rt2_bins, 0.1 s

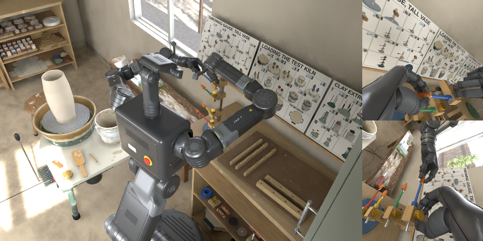R 463 50 392, 41 -19 -89, 42 91 0, 18, tips 14 30 124, 24 64 125, 6 63 125, -10 40 58, -21 40 53. L 498 178 365, -22 -93 -31, -97 23 0, 8, tips 15 -36 125, 23 -57 126, 6 -59 125, -10 -43 56, -22 -41 51. Base. Camera -620 -736 1315, 54 51 -67, 69 -73 0

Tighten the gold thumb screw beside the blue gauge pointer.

0 128 128 128 128 128 109 247 128 128 128 128 128 128 128 128 128 128 128 128 128 128 128 128 128 128 128 128 128 255 128 128 128 128 128 128 128 128 128 128 128 128 128 128 128 128 128 128
